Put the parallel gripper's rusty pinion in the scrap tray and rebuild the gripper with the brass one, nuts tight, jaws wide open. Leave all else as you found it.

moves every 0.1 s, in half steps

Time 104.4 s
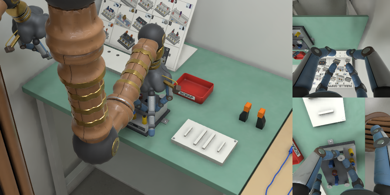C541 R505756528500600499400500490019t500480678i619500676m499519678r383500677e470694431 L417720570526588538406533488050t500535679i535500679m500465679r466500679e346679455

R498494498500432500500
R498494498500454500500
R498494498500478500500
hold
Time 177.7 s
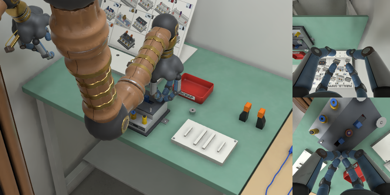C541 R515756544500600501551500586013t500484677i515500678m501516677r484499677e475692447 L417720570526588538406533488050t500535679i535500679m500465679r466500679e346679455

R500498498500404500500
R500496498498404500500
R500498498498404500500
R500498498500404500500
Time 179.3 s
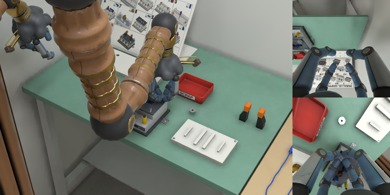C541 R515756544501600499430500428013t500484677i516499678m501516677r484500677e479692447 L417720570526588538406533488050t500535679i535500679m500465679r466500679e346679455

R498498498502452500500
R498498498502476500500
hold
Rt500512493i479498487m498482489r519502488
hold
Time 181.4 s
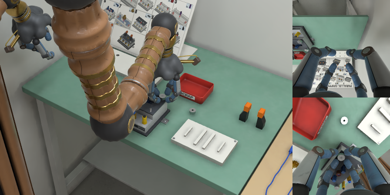C541 R515756544500600500426500432031t500474679i526499679m500525679r474500679e479692447 L417720570526588538406533488050t500535679i535500679m500465679r466500679e346679455

R498498498500590500500
R498500498500594500500
R500500498500596500500
R500498498500596500500m499501500
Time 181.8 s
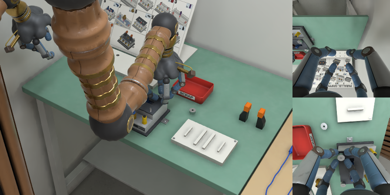C541 R515756544500600500400500497030t500474679i526499679m501524678r474500679e478692447 L417720569526588538406533488050t500535679i535500679m500465679r466500679e346679455

R500500498500596500500
R498500498500596500500
R498500498500596500500
R500498498500596500500e489498505
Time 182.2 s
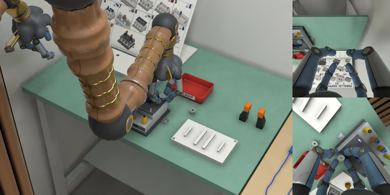C541 R515756544500600500418500558032t500474679i526499679m500526679r474500679e478692447 L417720570526588538406533488050t500535679i535500679m500465679r466500679e346679455

R500498498500596500500
R498500500500596500500
R500500498500596500500
R498498498502594500500
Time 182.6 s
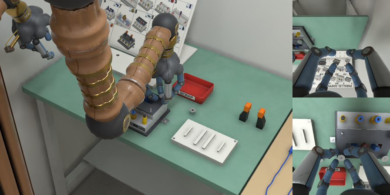C541 R515756544500600500488500599032t500474679i525497678m500526679r474500679e476691448 L417720570526588538406533488050t500535679i535500679m500465679r466500679e346678455

R498500498502596500500i501504501
R498500498500596500500i501502501
R498498500500596500500
R500498500500596500500
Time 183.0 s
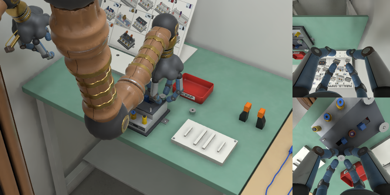C541 R515756544500600500558500582032t500474679i526500679m500526679r474500679e475692448 L417720570526588538406533488050t500535679i535500679m500465679r466500679e346678455

R500498498500596500500
R500498496500596500500
R498498496500596500500
R498498498502596500500
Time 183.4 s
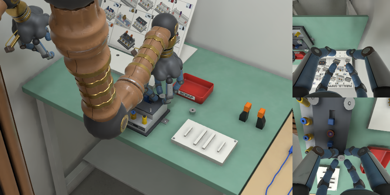C541 R515756544500600500598500522032t500474679i526500679m500526679r474500679e475692448 L417720570526588538406533488050t500535679i535500679m500465679r466500679e346678455

R500500498502596500500
R500500498500594500500
R500498498500594500500
R500498498500596500500
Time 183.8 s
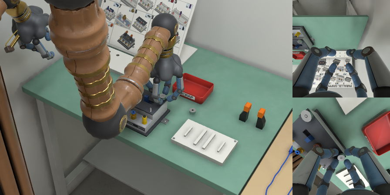C541 R515756544500600500587500451032t500474679i526500679m500526679r474500679e474692448 L417720570526588538406533488050t500535679i535500679m500465679r466500679e346678455

R498500498500596500500
R498498498500596500500
R500498498502596498500
R500498498502594498500
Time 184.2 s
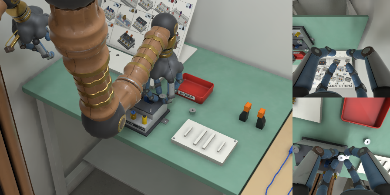C541 R515756544500600500540500408032t500474679i526500679m500526679r474500679e473692448 L417720570526588538406533488050t500535679i535500679m500465679r466500679e346678455

R498498498500578500500
R498500500500558500500
R500500500500532500500r498498501
R500498498r499499500
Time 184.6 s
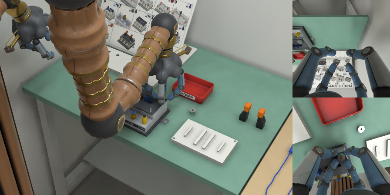C541 R515756544501600500486500401032t500474679i526500679m500526679r475500679e473691449 L417720570526588538406533488050t500535679i535500679m500465679r466500679e346678455

hold
hold
Rt500502500i497500500m500498500r502500500
Rt500505500i494500500m500496500r504500500
R498500498m500496500r504500500
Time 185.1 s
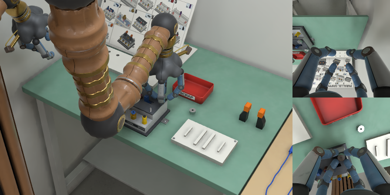C541 R515756544501600500486500401028t500476679i524500679m500524679r476500679e473691449 L417720570526588538406533488050t500535679i535500679m500465679r466500679e346678455

Rt500505500i494500499m500495500r505500500
Rt500504500m500495500r505500500
Rt500501499i497500498m500498499r502500499
Rt500504497i492500496m500494496r505500496
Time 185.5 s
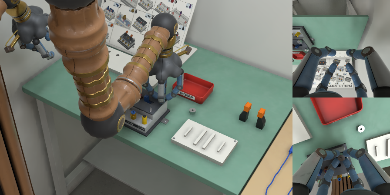C541 R515756544501600500486500401021t500480679i520500679m500521679r480500679e473691449 L417720570526588538406533488050t500535679i535500679m500465679r466500679e346678455

Rt500507495i488500493m500490493r509500494
Rt500508496i487500494m500490494
hold
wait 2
R498496498500498500500
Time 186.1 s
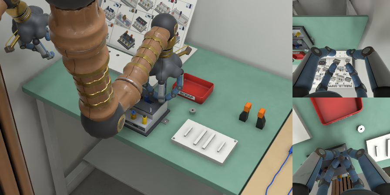C541 R515756544501600500486500401019t500481678i519500679m499520677r481500677e473691449 L417720570526588538406533488050t500535679i535500679m500465679r466500679e345678455

R498498498500482500500
R500498498500460500500i488499493m501490495r509500495
R498498498500434500500t500509495i486499492m502488494r511501494
R498498498500414500500t500510494i484498490m502485492r514501493
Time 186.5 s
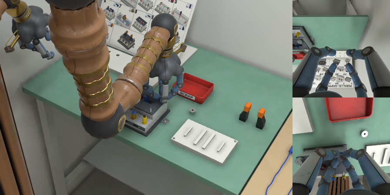C541 R515756544501600500516500401019t500481678i518501678m499520677r481499677e473692448 L417720570526588538406533488050t500535679i535500679m500465679r466500679e345678455

R498496498500406500500r513501493
R498496496500404500500
R500496498500404500500
R500496498500404500500
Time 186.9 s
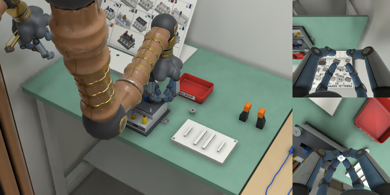C541 R515756544501600501572500430019t500481678i518501678m499519677r481499677e474692448 L417720570526588538406533488050t500535679i535500679m500465679r466500679e345678455

R500496498500404500500
R500496498500404500500
R498496498500404500500
R498496498500404500500
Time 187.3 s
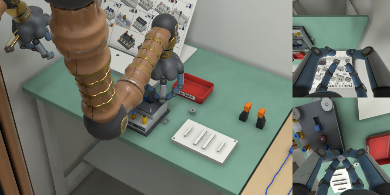C541 R515756544500600501600500506019t500481678i518501678m499519677r481499677e475692447 L417720570526588538406533488050t500535679i535500679m500465679r466500679e345678455

R498498498500404500500
R500498498500404500500
R498498498500404500500
R498498498500404500500
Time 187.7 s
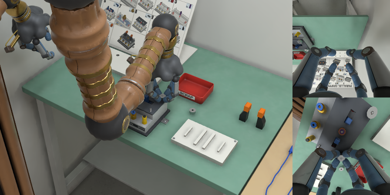C541 R515756544500600501570500572018t500481678i518501678m499519677r481499677e476692447 L417720570526588538406533488050t500535679i535500679m500465679r466500679e345678455

R498498500500404500500
R498498500500404500500
R498498500500404498500
R500496500500404498500
